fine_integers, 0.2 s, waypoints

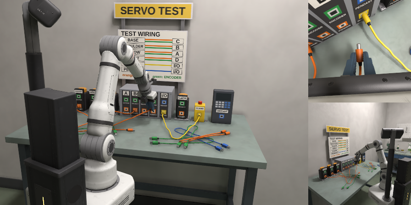R 627 83 101, 44 -3 -90, -6 -100 0, 14. Base. Camera -670 -654 557, 84 47 -27, 49 -87 2
62724,8263,10070,30450,-969,7018,1437,0,0,0

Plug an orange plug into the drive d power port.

64902,9225,8262,30888,2762,7119,45,2,0,1
